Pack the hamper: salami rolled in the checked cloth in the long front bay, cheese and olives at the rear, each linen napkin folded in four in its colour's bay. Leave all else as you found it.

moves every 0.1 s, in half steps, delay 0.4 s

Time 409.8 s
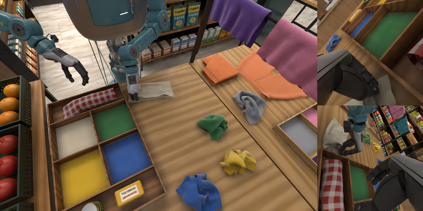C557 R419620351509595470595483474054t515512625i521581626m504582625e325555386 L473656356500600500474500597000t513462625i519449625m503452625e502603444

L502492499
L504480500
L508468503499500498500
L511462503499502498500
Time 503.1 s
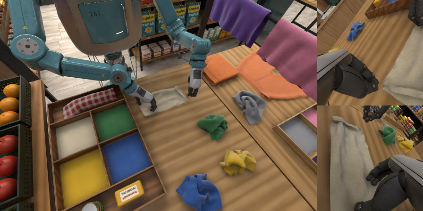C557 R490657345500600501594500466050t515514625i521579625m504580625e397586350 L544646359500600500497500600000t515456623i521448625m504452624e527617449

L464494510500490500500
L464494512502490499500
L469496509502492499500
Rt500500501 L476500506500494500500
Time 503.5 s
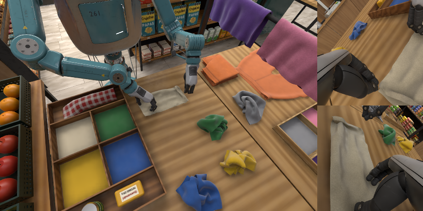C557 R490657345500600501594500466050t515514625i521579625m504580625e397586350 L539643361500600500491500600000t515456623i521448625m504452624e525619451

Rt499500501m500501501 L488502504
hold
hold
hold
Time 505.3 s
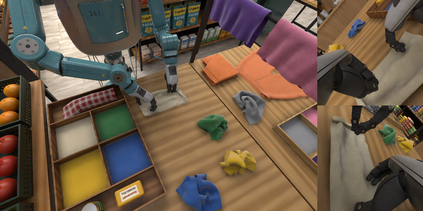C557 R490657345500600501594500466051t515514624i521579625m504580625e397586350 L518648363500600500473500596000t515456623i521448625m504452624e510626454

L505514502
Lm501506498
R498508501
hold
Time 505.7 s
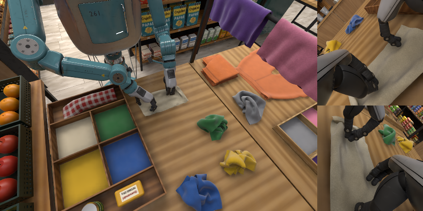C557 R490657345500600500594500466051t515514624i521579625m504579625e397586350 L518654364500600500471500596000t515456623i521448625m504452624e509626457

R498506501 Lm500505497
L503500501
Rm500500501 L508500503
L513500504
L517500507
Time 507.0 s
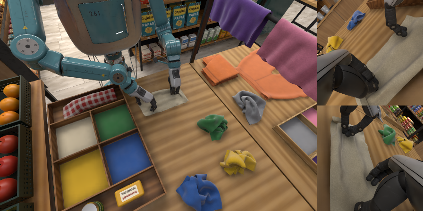C557 R490656345500600500594500466050t515514625i521579625m504579626e397586350 L525655367500600500471500596000t515456623i521448625m505454625e512626460

L517500507
L517500507
L517500507
Rt500500499 L518500509
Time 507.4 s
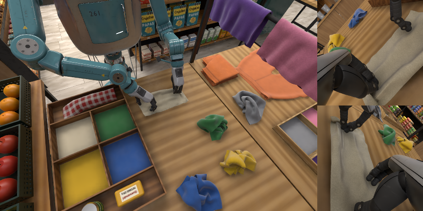C557 R490657345500600500594500466050t515514625i521579625m504579625e397586350 L529655369500600500471500596000t515456623i521448625m505454625e515625462

L518502509
L517502507
L520500508
L520500508
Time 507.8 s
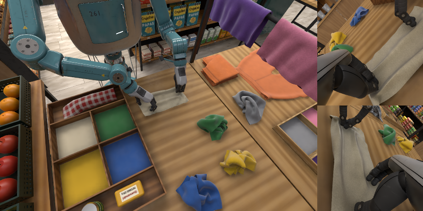C557 R490657345500600501594500466050t515514624i521579625m504579625e397586350 L533655371500600500471500596000t515456623i521448625m505454624e517624464

Rt500500501 L518502509
L517502507
Rt500500501 L517500507
L517500507500498500500
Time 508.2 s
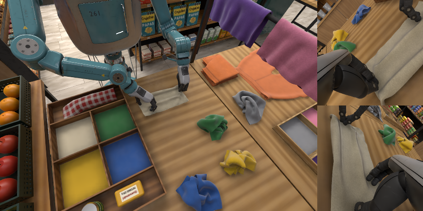C557 R490657345500600500594500466050t515514624i521579625m504579625e397586350 L537655373500600500471500596000t515456623i521448625m505454624e519623465

L514500506
Rt500499500m501501501 L509500504
L504502503
L503502501m500502497
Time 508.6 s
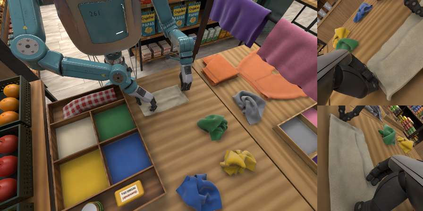C557 R490657345500600501594500466050t515515624i521579625m504579625e397586350 L540655374500600500471500596000t515456623i521448625m505454624e520623466

hold
Lm500503498
L500496500
Rt499499500m500501500 L501484502
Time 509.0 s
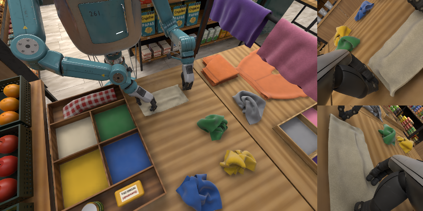C557 R490657345500600500594500465050t515514625i521579625m505579625e397586350 L542656375500600500471500596000t515456623i521448625m505453624e521622467

L503470505
L505462506m500503498
L505464504
Rm499501501 L501478502499502503500
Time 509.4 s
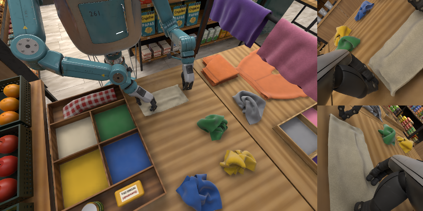C557 R490657345500600500594500465050t515514625i521579625m505579625e397586350 L542654375500600500471500596000t515456623i521448625m504452624e522622467

L500492500
L502500499500500500500
R497506499
L500500500
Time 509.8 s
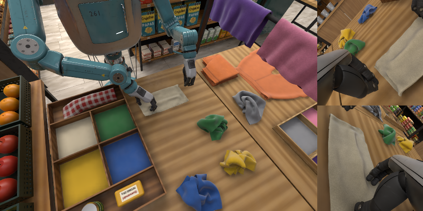C557 R490657345500600501594500465050t515514625i521579625m504579625e397586350 L542647376500600500471500596000t515455623i521448625m504452624e524621467

R497504499m500501500
R497494499500498500500 L499498503
R498482501500494500500m501501500 L500494504500498500500
R503466501500488500500 L499488507500496500500
R505458502500484500500m500499500 L499486512502496499500
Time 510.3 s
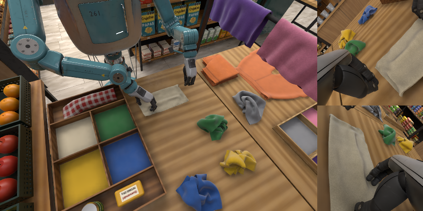C557 R490656345500600501594500466050t515514624i521579625m504579625e397586350 L542647376500600500471500596000t515455623i521448625m504452624e524621467

R508466503500480500500t500501500 L500486513502496499500
R511478503500478500500 L499486512500494500500
R518486509501472502500 L497486511500494500500
R525492514501468502500 L497486511500496500500
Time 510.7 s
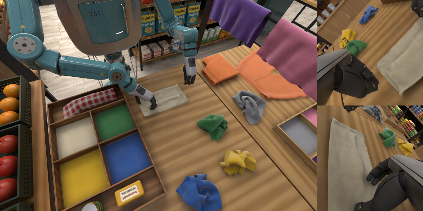C557 R490652345500600500596500472051t515514625i521579625m504580625e397582348 L542645377500600500470500595000t515455623i521448625m504452624e524621468

R533494519500468500500 L497484511500496500500
R538494521500468500500 L497484511500496500500
R541494522500468500500 L497484511500496500500
R541496522500466500500 L498486513
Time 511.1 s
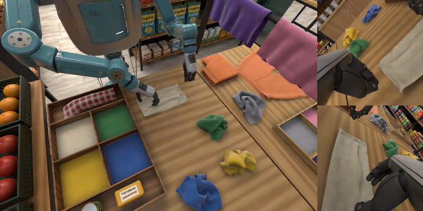C557 R493647347499600500600501490050t515514625i521579625m504579625e401579348 L542642380500600500466500594000t515455623i521448625m504452624e524621469

R538498521499466498500 L497486511500496500500
R533500516499468498500 L494486510
R527508513500476500500 L494484510501496502500
R521516509500482500500 L494484510503496501500
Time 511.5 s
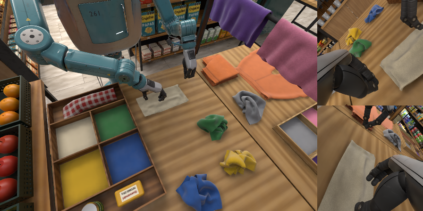C557 R501646351499600500599501514050t515514625i521579625m504579625e410580352 L541639382500600500463500593000t515455623i521448625m504452624e524621470

R517532507500488500500 L494484510500496500500
R514542506500490500500 L494486510500496500500
R509540504497492499500 L495488507500496500500
R505530502497494499500 L496492505
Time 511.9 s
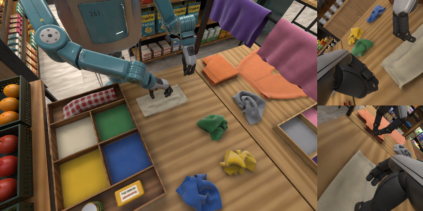C557 R508647355499600501594500534050t515514625i521579625m504579625e420582359 L540635385500600500461500592000t515455623i521448625m504452624e524621470

R503518501 L496496502
R503506501
hold
hold
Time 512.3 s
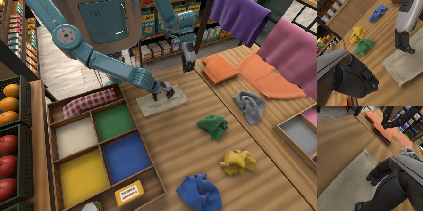C557 R510654356500600500591500541050t515514625i521579625m504579625e426586366 L539633387500600500458500591000t515455623i521448625m504452624e524621471

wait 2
R500504500
R500506500
R500504500
R500502500
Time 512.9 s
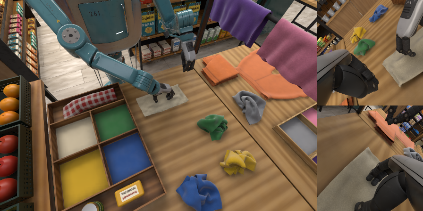C557 R511656356500600500591500542050t515514625i521579625m504579625e427586367 L539632387500600500458500591000t515455623i521448625m504452624e524621471

R500504500
R500506500
hold
Rt501500500m500501500
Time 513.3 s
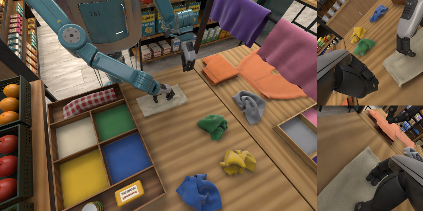C557 R511657356500600500591500542050t515514625i521579625m504579625e428586368 L539632387500600500458500591000t515455623i521448625m504452624e524621471

hold
R498508501
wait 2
R497506499t501501500
Ri500500501
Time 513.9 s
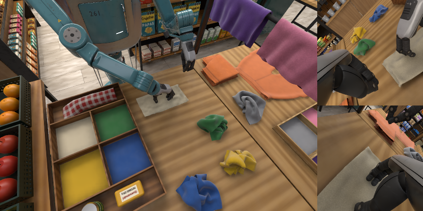C557 R511657356500600500591500542051t515514624i521579625m504579625e428586368 L539632387500600500458500591000t515455623i521448625m504452624e524621471

Rm501502501
hold
R498508501502500499500
Rt500501500i499500500
R497508499502500499500
Rm499501501
R498506501
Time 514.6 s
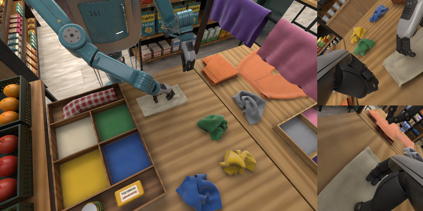C557 R511657356500600500591500542050t515514624i521579626m505580625e428586368 L539632387500600500458500591000t515455623i521448625m504452624e524621471

Ri501500500m499500500
hold
hold
hold
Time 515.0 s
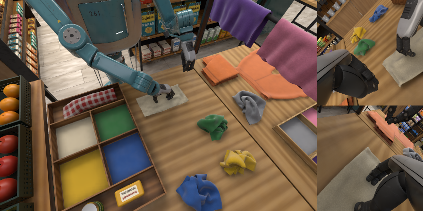C557 R511657356501600501591499542051t515514624i520579626m504580626e428586368 L539632387500600500458500591000t515455623i521448625m504452624e524621471

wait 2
R500508500499500503500
Rt501502500
R497506499
R497506499
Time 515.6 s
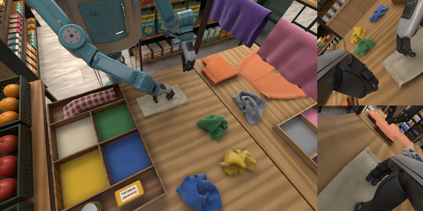C557 R511657356501600501591499542051t515514624i521579626m504580626e427586368 L539632387500600500458500591000t515455623i521448625m504452624e524621471

hold
Rt501500500i500501499
hold
Rm501500500
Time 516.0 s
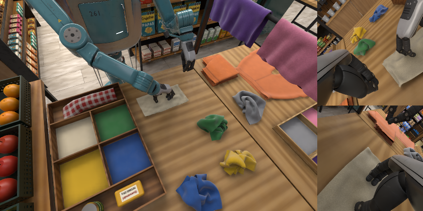C557 R511657356500600501591500542049t515515624i521579626m504580625e428586368 L539632387500600500458500591000t515455623i521448625m504452624e524621471

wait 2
Rt500505500i500496500m500495500
hold
R497508499i500496500
Rt500504500i500496500m500496500
R498506501t500504500m500496500
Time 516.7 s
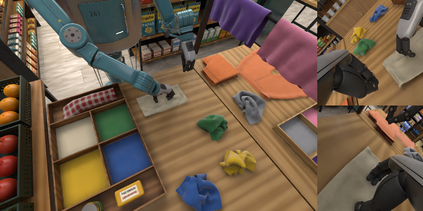C557 R511657356500600500591500542050t515515624i521580625m505579625e428586369 L539632387500600500458500591000t515455623i521448625m504452624e524621471

Ri500496500m500496500 L502500499
Rt500505500i500497501m500496501
Rt500505500i500496501m500496501
Rt500505500i500496500m500495500
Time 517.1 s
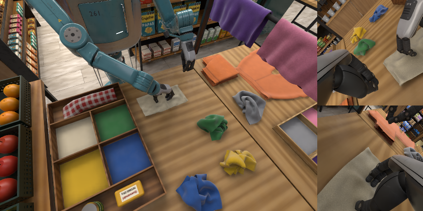C557 R511657356500600500591500542043t515517624i521575625m505574625e429586369 L539632387500600500458500591000t515455623i521448625m504452624e524621471

Rt500505500i500494500m500495500
Rt500505500i500494500m500495500
Rt500505500i500495500m500495500
Rt500506500i500494500m500495500
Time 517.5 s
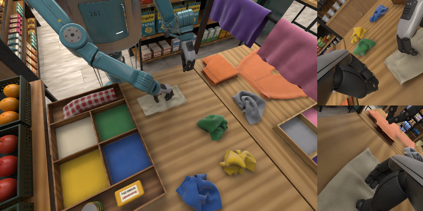C557 R511656356500600500591500542033t515521625i521570626m505569626e428586369 L539632387500600500458500591000t515455623i521448625m504452624e524621471

Rt500506500i500494500m500495500
Rt500507500i500494500m500495500
Rt500507500i500494500m500495500
Rt500507500i500493500m499495500
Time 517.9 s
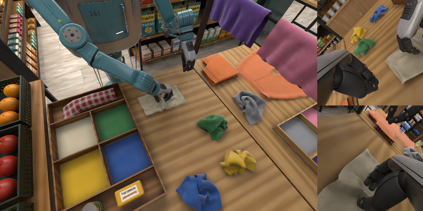C557 R511656356500600500591500542024t515525625i521564626m505562625e428586368 L539632387500600500458500591000t515455623i521448625m504452624e524621471

Rt500508499i500493499m499494499
Rt500503499i500492499m500494500
Ri500493499m500494500
Rm500495500
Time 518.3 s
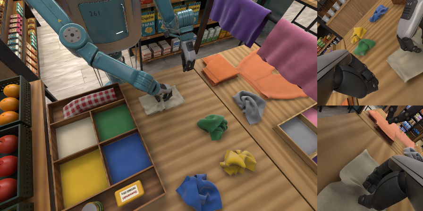C557 R511656356500600500591500542012t515530625i521557626m505556626e428586368 L539632387500600500458500591000t515455623i521448625m504452624e524621471

Rt501507499i499498499m500500499
Rt501513497i499495498m501499498
Rt502519494i499491496m501497497
R500506500t503521493i499488495m500495497
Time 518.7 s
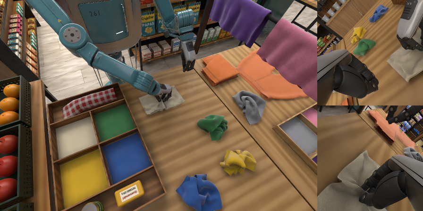C557 R511656356499600500591500542003t514532625i522549625m504549626e428586368 L539632387500600500458500591000t515455623i521448625m504452624e524621471

hold
Ri497489495
Rt502522492i495489495m501494497
Ri496489495
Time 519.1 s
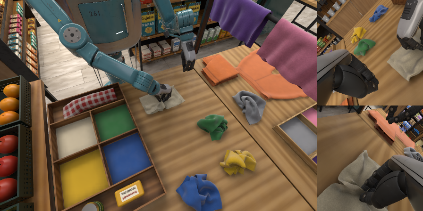C557 R511657356499600500591500542000t515534625i522549625m505550625e428586368 L539632387500600500458500591000t515455623i521448625m504452624e524621471

hold
Ri500487495
hold
hold
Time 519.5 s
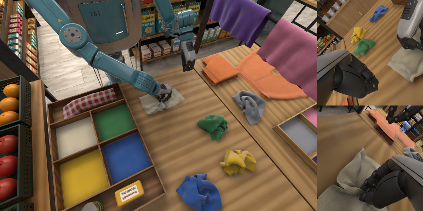C557 R511657356499600500591500542000t514535625i520549625m504550625e428586369 L539632387500600500458500591000t515455623i521448625m504452624e524621471

Ri495489495
hold
hold
hold
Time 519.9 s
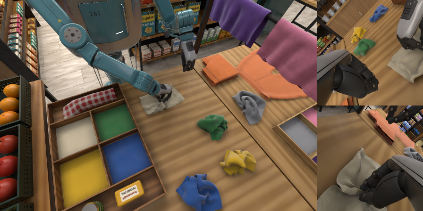C557 R511657356500600500591500542000t515534625i525547625m504550625e428586369 L539632387500600500458500591000t515455623i521448625m504452624e524621471

hold
R499500498
R499498498
R499492498
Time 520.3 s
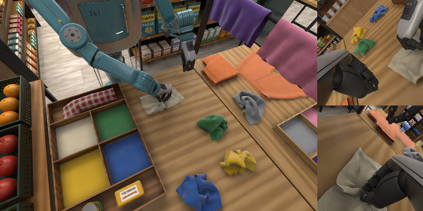C557 R511657356500600500591500542000t513535625i519549625m504550625e428586369 L539632387500600500458500591000t515455623i521448625m504452624e524621471

R500486500
R500484500
R500484500
R500484500
R500484500
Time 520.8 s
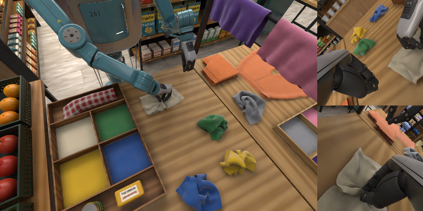C557 R511655356500600500591500542000t513535624i519549625m504550625e427585367 L539632387500600500458500591000t515455623i521448625m504452624e524621471

R500484500
R500484500
R498484501
R500484500
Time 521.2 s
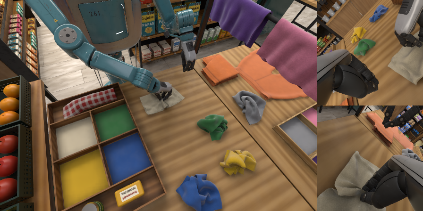C557 R511652356500600500591500542000t513535624i519549625m504550625e426585365 L539632387500600500458500591000t515455623i521448625m504452624e524621471

R500486500
R500490500
hold
hold
